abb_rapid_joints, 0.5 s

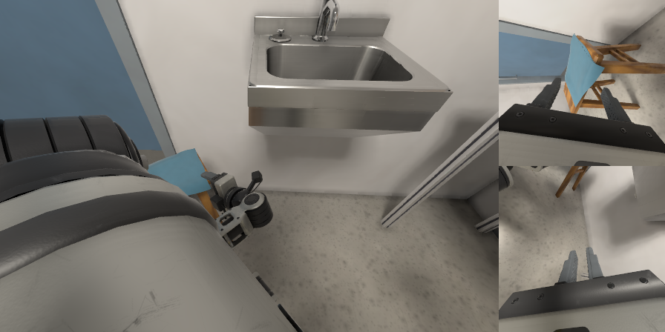R joints 51 66 -71 89 -52 53 -152, 452 -239 635, 15 76 -63, 45 51 73, 18. L joints -20 4 -4 117 118 101 -5, 241 397 573, -5 89 -45, -3 -45 -89, 75. Torso joints 185. Head 48 48. Camera 93 59 1057, 45 50 -74, 74 -67 0
T_ROB_R: MoveAbsJ [50.7,66.1,-70.8,89.3,-51.6,53.0,-152.5], vmax, fine, tool0;
T_ROB_R: g_MoveTo 18.0;
T_ROB_L: MoveAbsJ [-20.3,3.6,-4.4,117.3,118.0,101.1,-5.0], vmax, fine, tool0;
T_ROB_L: g_MoveTo 75.5;
Set_torso [185.4];
Set_head [48.0,48.0];

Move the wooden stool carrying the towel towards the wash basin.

Stop;
